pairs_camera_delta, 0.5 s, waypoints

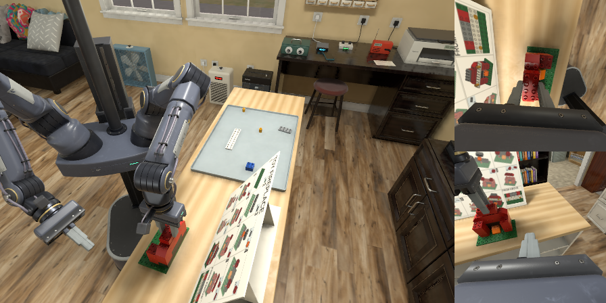R -373 253 676, 74 67 4, -49 58 -66, 0. L -170 228 731, 0 75 66, -95 -22 25, 31. Base. Camera 765, 0 -75 -66

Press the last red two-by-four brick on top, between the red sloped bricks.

R: position x=+0 y=+0 z=+0 grip=+1 | L: position x=+0 y=+8 z=+7 rotation rx=+0.1 ry=+0.0 rz=+0.1 grip=-31 | base forward=+0 left=+0 turn_left=+0.0
